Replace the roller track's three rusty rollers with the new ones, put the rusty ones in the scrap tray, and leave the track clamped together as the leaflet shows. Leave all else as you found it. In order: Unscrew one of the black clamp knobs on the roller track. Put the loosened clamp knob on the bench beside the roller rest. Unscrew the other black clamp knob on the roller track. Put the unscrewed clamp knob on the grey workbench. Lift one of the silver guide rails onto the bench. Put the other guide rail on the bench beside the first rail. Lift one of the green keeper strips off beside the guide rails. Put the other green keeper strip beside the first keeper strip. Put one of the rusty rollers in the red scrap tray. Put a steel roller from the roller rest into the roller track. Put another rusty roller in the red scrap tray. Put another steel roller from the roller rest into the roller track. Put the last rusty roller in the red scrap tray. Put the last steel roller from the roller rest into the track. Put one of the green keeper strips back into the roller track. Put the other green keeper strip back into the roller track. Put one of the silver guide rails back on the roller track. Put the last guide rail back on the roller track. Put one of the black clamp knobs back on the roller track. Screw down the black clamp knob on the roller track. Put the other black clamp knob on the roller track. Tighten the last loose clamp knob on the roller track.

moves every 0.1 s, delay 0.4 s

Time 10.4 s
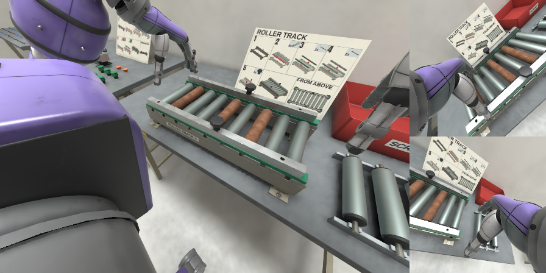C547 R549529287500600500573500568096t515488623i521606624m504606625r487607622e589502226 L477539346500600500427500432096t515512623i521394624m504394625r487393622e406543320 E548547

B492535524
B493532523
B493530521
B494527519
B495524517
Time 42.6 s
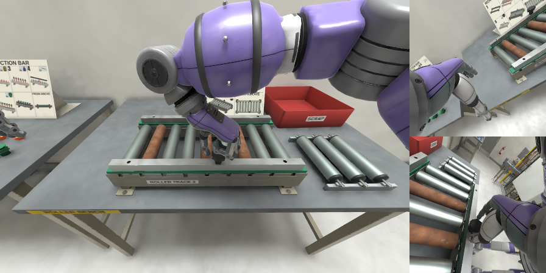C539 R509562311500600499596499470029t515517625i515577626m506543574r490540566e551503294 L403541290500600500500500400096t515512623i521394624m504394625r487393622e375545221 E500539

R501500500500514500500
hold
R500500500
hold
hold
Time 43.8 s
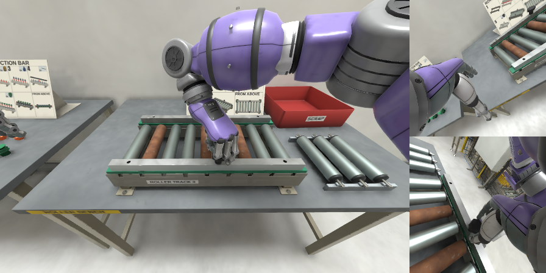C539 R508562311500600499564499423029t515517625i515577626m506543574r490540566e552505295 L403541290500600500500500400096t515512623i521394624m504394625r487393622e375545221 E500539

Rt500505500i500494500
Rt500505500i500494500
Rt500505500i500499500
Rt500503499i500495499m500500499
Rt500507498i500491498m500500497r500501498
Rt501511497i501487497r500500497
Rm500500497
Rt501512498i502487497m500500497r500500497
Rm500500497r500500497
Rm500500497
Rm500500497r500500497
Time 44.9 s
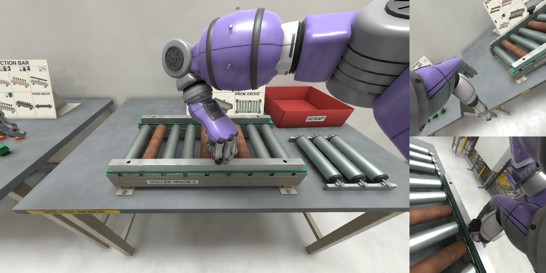C539 R508562311500600499564499423020t515522624i515571625m507543572r490540564e552506295 L403541290500600500500500400096t515512623i521394624m504394625r487393622e375545221 E500539

hold
Rm500500497r500501497
hold
Rm500500497r500501498
hold
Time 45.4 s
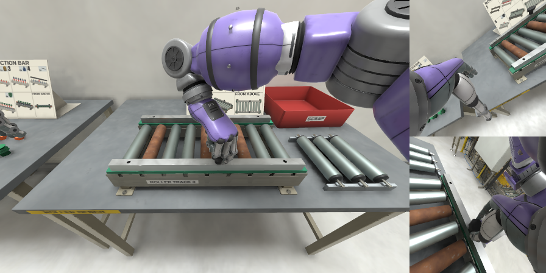C539 R508562311500600499564499423020t515522624i515571625m507544567r490540559e552506295 L403541290500600500500500400096t515512623i521394624m504394625r487393622e375545221 E500539

hold
Rm500501499r499501499
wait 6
R500500500500494500500
R500500500500480501500
R500500500500468500500
R500500500500463500500
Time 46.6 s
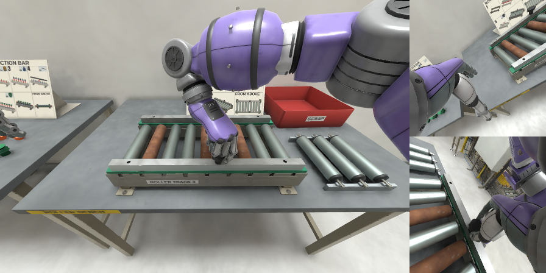C539 R508562311500600499564499423021t515522624i515571625m507545563r489542556e552506295 L403541290500600500500500400096t515512623i521394624m504394625r487393622e375545221 E500539

R500500501500462500500
R500500500500463500500
R500500500500463500500
R500500500500464500500
R500500500500464500500
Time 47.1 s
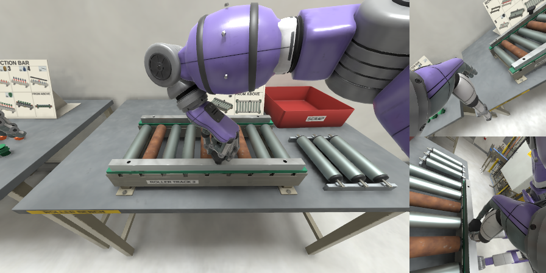C538 R510562311500600499593500462021t516522624i515571625m507545563r489542556e552504295 L404541291500600500501500400096t515512623i521394624m504394625r487393622e376545221 E500539

R500500500500464500500
R500500501500464500500
R500500501500463500500
R500500500500462501500
R500500500500463501500
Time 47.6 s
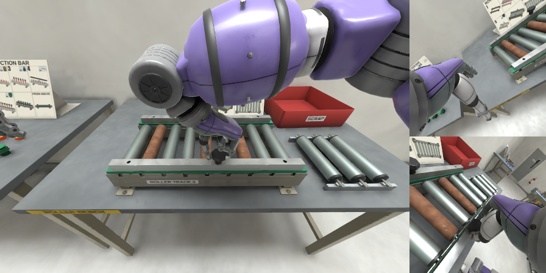C538 R510562311501600499595500531021t516522624i515571625m507545563r489542556e556501294 L404541291500600500501500400096t515512623i521394624m504394625r487393622e376545221 E500539

R500500500500464500500
R500500500500464500500
R500500500500463500500
R500500500500463501500
R500500500500463501500
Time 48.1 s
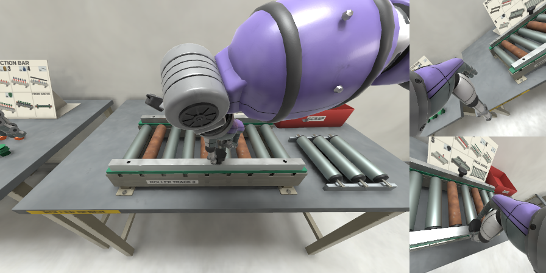C539 R508562311501600500552500585021t515522624i515571625m507545563r489542556e567501291 L403541290500600500500500400096t515512623i521394624m504394625r487393622e374545221 E500539

R500500500500463500500
R500500500500464500500t499512498r500501500
R500500500500469501500
R500500500500484501500
R500500500500495500500
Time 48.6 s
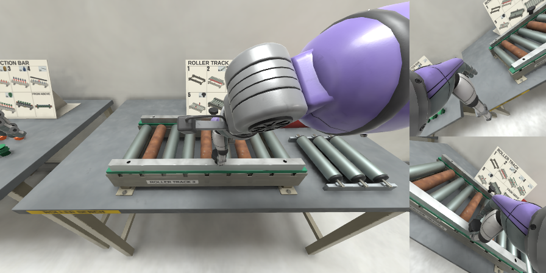C539 R508562311500600500484500599021t516522624i515571625m507545563r489542556e586507285 L403541290500600500500500400096t515512623i521394624m504394625r487393622e375545221 E500539

hold
hold
hold
hold
R500499500
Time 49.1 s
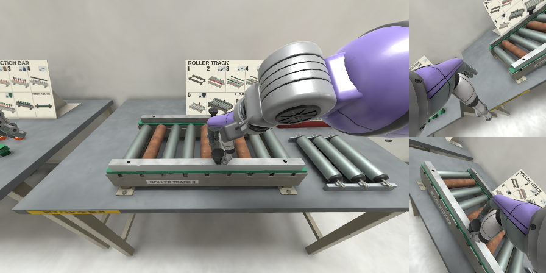C539 R508562311500600501451500587021t515522625i515571625m507545563r489543556e596512280 L403541290500600500500500400096t515512623i521394624m504394625r487393622e375545221 E500539

hold
R500499500
R500498500
hold
R500500500
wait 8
Rt501512497
hold
hold
hold
hold
R500500500
hold
hold
Rt501508499i501492499
Rt500502500i500498500
Rt500499500i500501500
Rt500499500i500501500
Rt500498500i500502500
Rt500498500i500502500
Rt500496500i500504500
Rm500499503r500499502
Rt500498500m500499506r500499505
hold
Rm500500506r501499505
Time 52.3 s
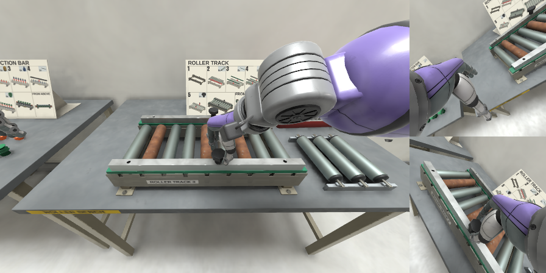C539 R508562311500600501451500587025t515519625i515574626m507545563r489543556e596512280 L403541290500600500500500400096t515512623i521394624m504394625r487393622e375545221 E500539

Rm500500506r501499505
hold
Rr500499503
Rr500499502
hold
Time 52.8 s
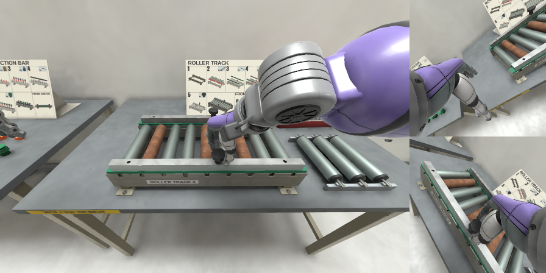C539 R508562311500600500451500587029t515516624i515577626m507543570r490542562e596512280 L403541290500600500500500400096t515512623i521394624m504394625r487393622e375545221 E500539

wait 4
Rt500504500i500495500
Rt500505500i500494500
Rt500505500
Rt500505500i500494500
Rt500501500i500498500
Rt500505499i500494499r500500499
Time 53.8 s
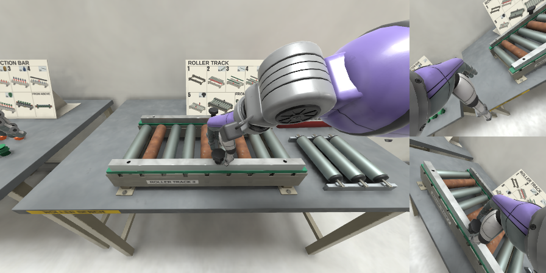C539 R508562311500600500451500587026t515518625i515574626m507543574r490540566e596512280 L403541290500600500500500400096t515512623i521394624m504394625r487393622e375545221 E500539

Rt501509498i501490497m500500497r500500497
Rt501512498i501487497
Rt501511498m500500497r500500497
Rt501512498m500500497r500500497
Ri502487497m500500497
Rm500500497r500500497
Rm500500497r500500497
hold
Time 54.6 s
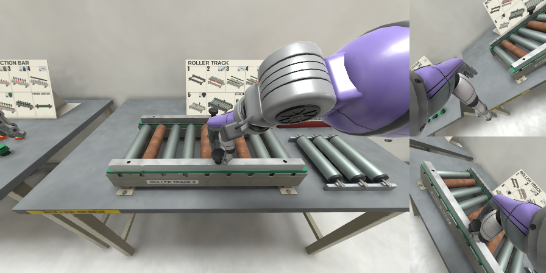C539 R508562311500600500451500587020t515522624i515571625m507543571r490540563e596512280 L403541290500600500500500400096t515512623i521394624m504394625r487393622e375545221 E500539

Rm500500497r500501498
hold
hold
Rm500501498r500501499
hold
hold
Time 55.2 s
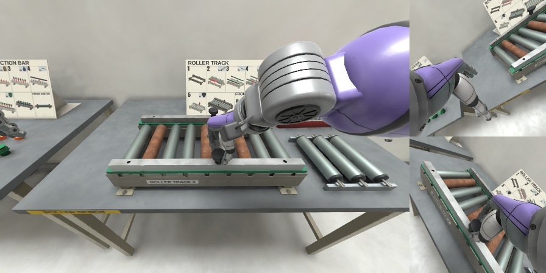C539 R508562311500600500451500587020t515522624i515571625m507544565r490541558e596512280 L403541290500600500500500400096t515512623i521394624m504394625r487393622e375545221 E500539

Rr499501499
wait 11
Rt501508499i501492499
Rt500502500i500498500
Rt500499500i500501500
Rt500498500i500501500
Rt500498500i500502500
Rt500497500i500502500
Rt500496500i500504500
Rt500497500m500499503r500499502
Rt500499500m500499506r500499505
hold
Rm500500506r501499505
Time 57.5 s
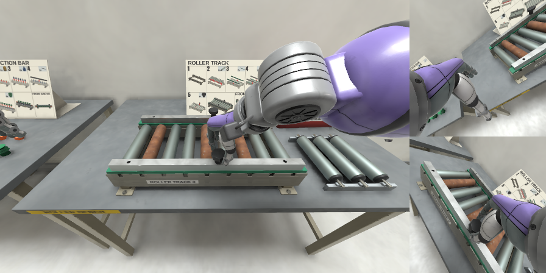C539 R508562311500600500451500587026t515518625i515574626m507545563r489543556e596512280 L403541290500600500500500400096t515512623i521394624m504394625r487393622e375545221 E500539

Rm499500506r501499505
hold
Rr500499503
Rm500500501
hold
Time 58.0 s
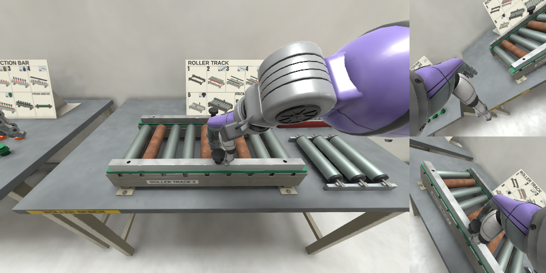C539 R508562311500600500451500587028t515517625i515577626m507543570r490541562e596512280 L403541290500600500500500400096t515512623i521394624m504394625r487393622e375545221 E500539

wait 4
R500500500500504500500
R500500500500515500500
R500500500500526500500
R499500500500530500500
R499500501500531500500
R500500501500531500500
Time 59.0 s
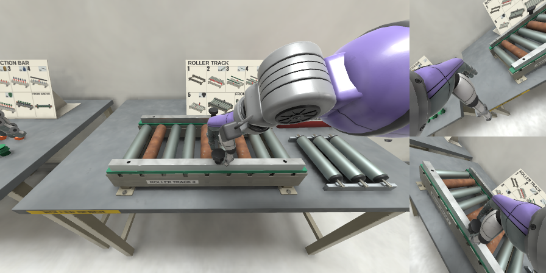C539 R508562311500600500453500588028t515517625i515577626m506543574r490540566e596512280 L403541290500600500500500400096t515512623i521394624m504394625r487393622e375545221 E500539

R500500500500530500500
R500500500500531499500
R499500500500531499500
R499500500501531500500
R500500500500530500500
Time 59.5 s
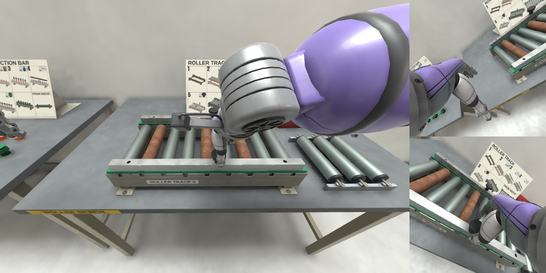C539 R508562311500600500505500600028t515517625i515577626m506543574r490540566e583508287 L403541290500600500500500400096t515512623i521394624m504394625r487393622e375545221 E500539

R500500500500529500500
R500500500500530500500
R500500500500531500500
R500500500500530500500
R500500500500530500500
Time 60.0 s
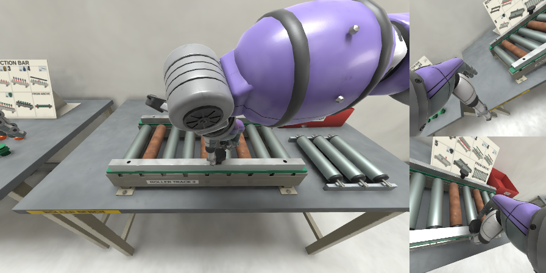C539 R508562311500600500560500580028t515517625i515577626m506543574r490540566e568506292 L403541290500600500500500400096t515512623i521394624m504394625r487393622e375545221 E500539

R500500500500530500500
R500500500500530500500
R500500500500530500500
R500500500500530500500
R500500500500530500500
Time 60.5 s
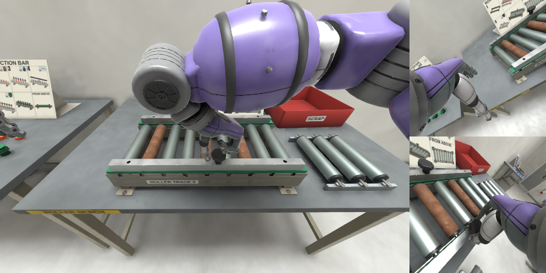C539 R508562311500600501594500534028t515517625i515577626m506543574r490540566e557505294 L403541290500600500500500400096t515512623i521394624m504394625r487393622e375545221 E500539

R500500500500530500500
R500500500500530500500
R500500500500529500500
R500501500500530501500
R500501500500530501500
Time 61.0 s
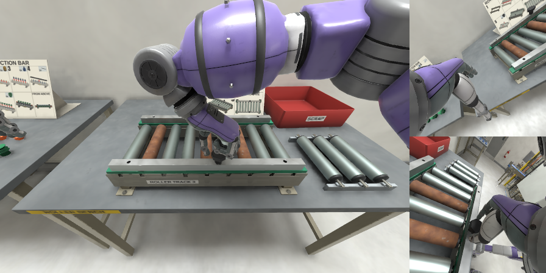C539 R508562311500600501597500477028t515517625i515577626m506543574r490540566e551503294 L403541290500600500500500400096t515512623i521394624m504394625r487393622e375545221 E500539

R501500501500530500500
R501500501500526500500
R500500500500514500500
hold
hold
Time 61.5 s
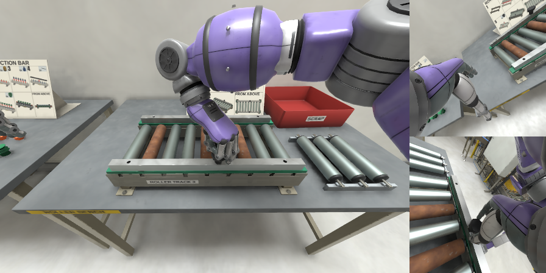C539 R508562311500600501568501427028t515517625i515577626m506543574r490540566e552505295 L403541290500600500500500400096t515512623i521394624m504394625r487393622e375545221 E500539

hold
hold
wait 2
Rt500505500i500495500
Rt500506500i500494500
Ri500494500
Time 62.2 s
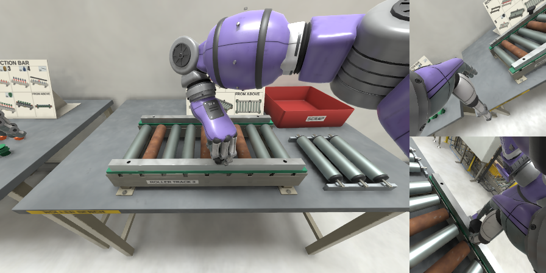C539 R508562311501600501549500413028t515517625i515577626m506543574r490540566e554506295 L403541290500600500500500400096t515512623i521394624m504394625r487393622e375545221 E500539

Rt500505500
Rt500501499i500496499
Rt501506499i501492499m500500499r500500499
Rt501510498i501488498m500500497r500500497
Rt501512498i501487497
R500500500t501512498i501486497m500500497r500500497
Rm500500497r500500497
Rm500500497
Rm500500497r500500497
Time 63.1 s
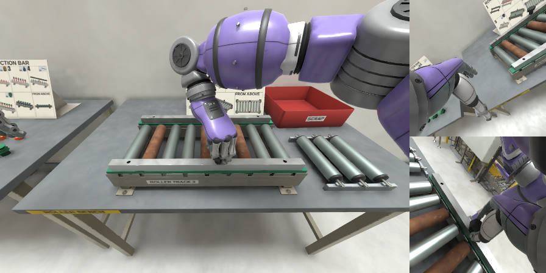C539 R508562311501600501549500413020t515522624i515572626m506543573r490540565e554506295 L403541290500600500500500400096t515512623i521394624m504394625r487393622e375545221 E500539

hold
Rm500500497r500501497
hold
Rm500500497r500501498
hold
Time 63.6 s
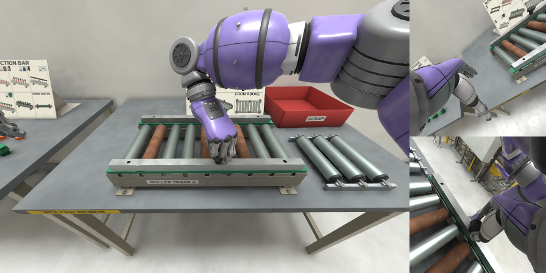C539 R508562311501600501549500413020t515522625i515571626m506543567r490540560e554506295 L403541290500600500500500400096t515512623i521394624m504394625r487393622e374545221 E500539

Rm500501498r500501499
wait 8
R500500500500499500500
R500500500500493500500
R500500500500487500500
R500500500500485500500
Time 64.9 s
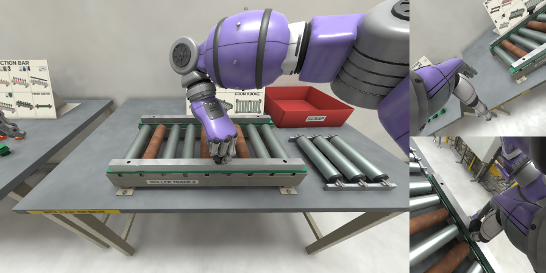C539 R508562311501600501549501413020t515522625i515571626m506544563r490542556e554506295 L403541290500600500500500400096t515512623i521394624m504394625r487393622e374545221 E500539

R500500500500484500500
R500500500500485500500
R500500501500485500500
R500500501500484500500
R500500500500484500500
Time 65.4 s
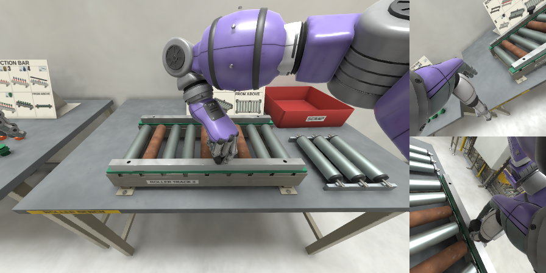C539 R509562311500600501565501424020t516522625i514571626m506544563r490542556e553506295 L403541290500600500500500400096t515512623i521394624m504394625r487393622e375545221 E500539

R500500500500485499500
R500500500500485499500t499512497m500501500r500501499
R500500500500485500500
R500500500500485500500
R500500500500485500500
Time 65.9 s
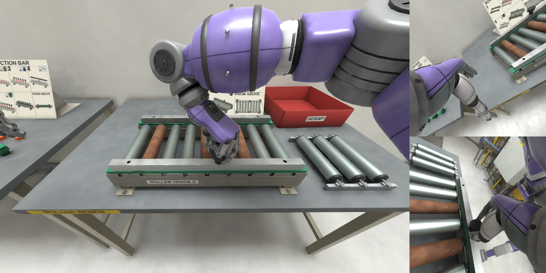C538 R510562312500600501584501446020t516522625i514571626m506544563r490542556e553505296 L404541291500600500501500400096t515512623i521394624m504394625r487393622e376545221 E500539

R500500500500485500500
R500500500500485500500
R500500500500485500500
R500500500500485500500
R500500500500487500500
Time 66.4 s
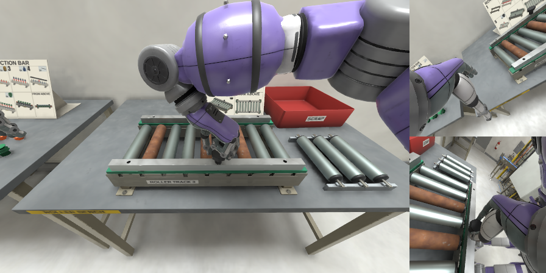C539 R509562311500600501596500472021t515522624i514571626m506545563r490543555e551503294 L403541290500600500500500400096t515512623i521394624m504394625r487393622e375545221 E500539

R500500500500492500500
hold
hold
R500500500500495500500
R500500500500480500500
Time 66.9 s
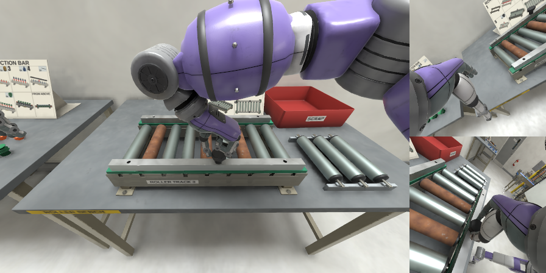C539 R509562311500600501600500498021t515522624i514571626m506545563r490543555e553502293 L403541290500600500500500400096t515512623i521394624m504394625r487393622e375545221 E500539

R500500500500467500500
R500500500500462499500
R500500500500460499500
R500500500500460500500
R500500500500460500500
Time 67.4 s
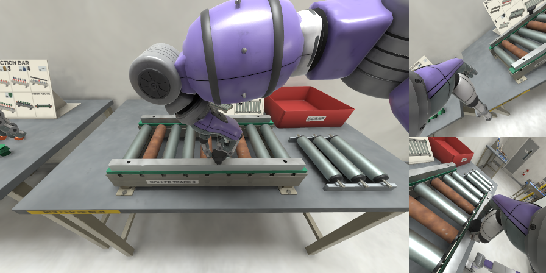C539 R509562311500600501598500519021t515522624i514571626m506545563r490543555e554502293 L403541290500600500500500400096t515512623i521394624m504394625r487393622e375545221 E500539

R500500500500460500500t499512498
R500500500500461500500
R500500500499460500500
R500500500499460500500
R501500500500460500500
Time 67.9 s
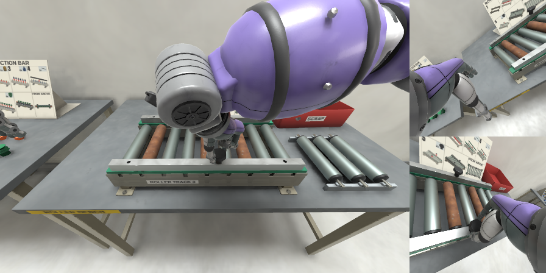C538 R510562312500600501558499581021t515522624i514571626m506545563r490543555e567501292 L404541291500600500501500400096t515512623i521394624m504394625r487393622e376545221 E500539

R501500499500460500500
R500500499500461500500
R500500500500462500500
R501500500499466500500
R501500500499479501500
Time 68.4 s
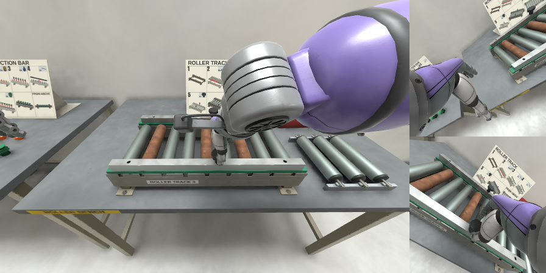C539 R508562311501600500486500599021t515522624i514571626m506545563r490543555e585506285 L403541290500600500500500400096t515512623i521394624m504394625r487393622e375545221 E500539

hold
hold
R500500500500500500500
hold
R500499500
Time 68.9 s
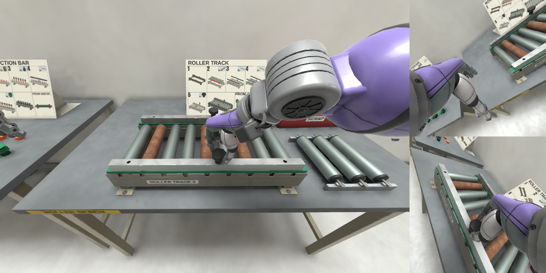C539 R508562311500600501436500577021t515522624i514571626m506545563r490543555e598514278 L403541290500600500500500400096t515512623i521394624m504394625r487393622e375545221 E500539

hold
hold
R500498500
hold
R500500500
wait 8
Rt501512497
hold
hold
hold
hold
hold
hold
hold
R500500500t500507499i501493499
Rt500501500i500499500
Rt500499500i500501500
Rt500498500i500502500
Rt500498500i500502500
Rt500497500i500502500
Rt500496500i500504500m500499504r500499503
Rt500498500m500498507r500497506
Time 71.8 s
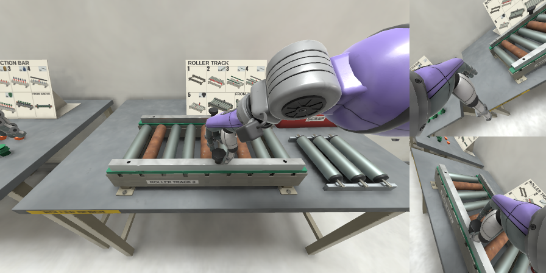C539 R508562311500600501436500577024t515520624i514573626m506545563r490543555e599514278 L403541290500600500500500400096t515512623i521394624m504394625r487393622e375545221 E500539

Ri501502500m500498507r500498508
Rm500500506r500498506
Rm500500505r500500505
hold
Rm500500502
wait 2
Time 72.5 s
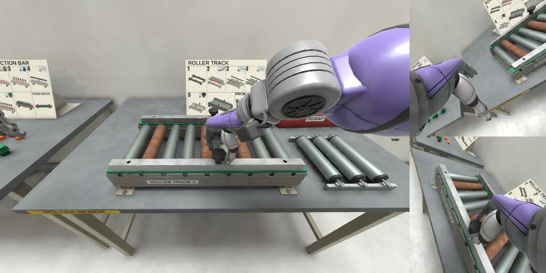C539 R508562311500600501436500577028t515517624i515577626m506543570r490540563e599514278 L403541290500600500500500400096t515512623i521394624m504394625r487393622e375545221 E500539

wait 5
R500500500500506500500
R500500500500518500500
R500500500500527500500
R500500500500530500500
R500500500500531500500
R500500500500531500500
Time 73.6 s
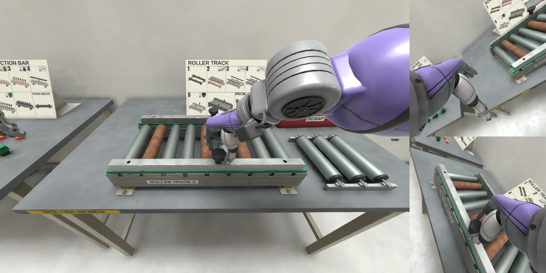C539 R508562311500600501439500579028t515517624i515577626m506543574r490540566e598514278 L403541290500600500500500400096t515512623i521394624m504394625r487393622e375545221 E500539

R500500500500531500500
R500500500500531500500
R500500500500530499500
R499500500500530499500
R499500500500531500500
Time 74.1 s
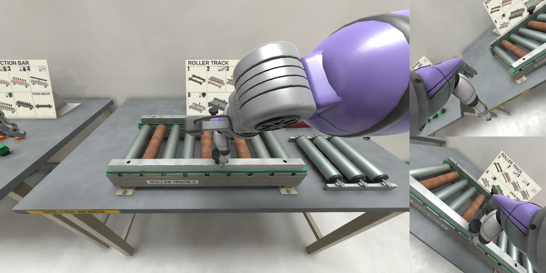C539 R508562311500600500490500599028t515517624i515577626m506543574r490540566e587509285 L403541290500600500500500400096t515512623i521394624m504394625r487393622e375545221 E500539

R500500500500531500500
R500501500500531500500
R499501500500530499500
R499500500500529499500
R500500500500529500500
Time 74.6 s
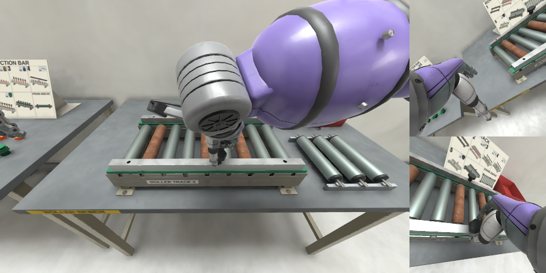C539 R508562311500600500546500589028t515517624i515577626m506543574r490540566e572506291 L403541290500600500500500400096t515512623i521394624m504394625r487393622e375545221 E500539

R501500500500530500500
R500500500500531500500
R500500500500531500500
R500500500501531500500
R500500500500529500500
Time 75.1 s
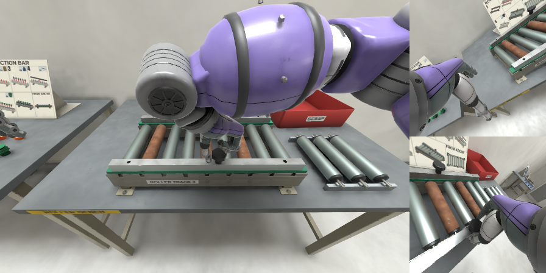C539 R508562311500600500587500549028t515517624i515577626m506543574r490540566e559506294 L403541290500600500500500400096t515512623i521394624m504394625r487393622e375545221 E500539

R500500501500530500500
R500500501500530500500
R501500500500530501500
R501500500500530501500
R500500500500531500500
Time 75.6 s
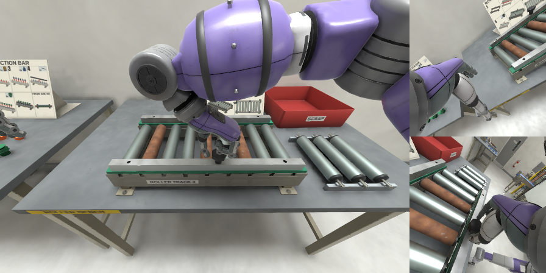C539 R508562310501600500600499492028t515517624i515577626m506543574r490540566e552502294 L403541290500600500500500400096t515512623i521394624m504394625r487393622e375545221 E500539

R499500500500530500500
R500500501500523500500
R501500501500512500500
hold
hold
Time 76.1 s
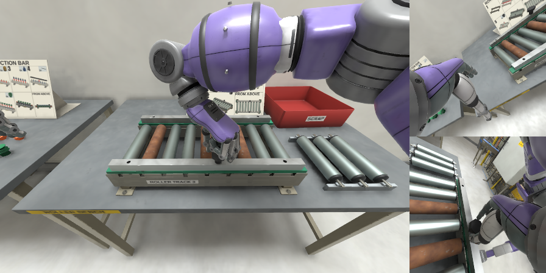C539 R508562311500600500579500438028t515517624i515577626m506543574r490540566e551504294 L403541290500600500500500400096t515512623i521394624m504394625r487393622e374545221 E500539

hold
hold
R500500499
hold
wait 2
Rt500505500i500494500
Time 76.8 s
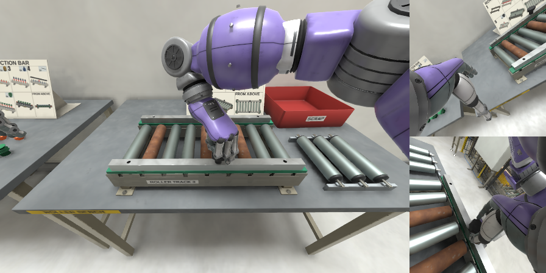C539 R509562311500600500564500423028t515517624i515577626m506543574r490540566e552505295 L403541290500600500500500400096t515512623i521394624m504394625r487393622e375545221 E500539

hold
Rt500505500i500494500
Rt500504500i500493500
Ri500495499
Rt501507499i501491498m500500498r500500498
Rt501511497i501487496m500500497r500500497
